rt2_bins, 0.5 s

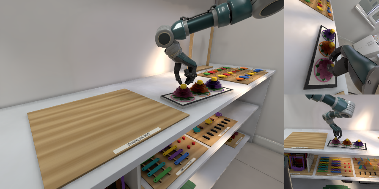R 316 -474 81, 0 -1 -100, -66 -75 1, 16, tips 17 34 121, 23 64 123, 6 64 122, -10 40 63, -21 39 57. Base. Camera 100 158 261, 54 -77 -35, -82 -57 -2

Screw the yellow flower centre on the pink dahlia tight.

0 129 139 127 127 127 144 144 126 105 134 129 138 130 128 138 132 128 128 130 128 128 130 128 128 128
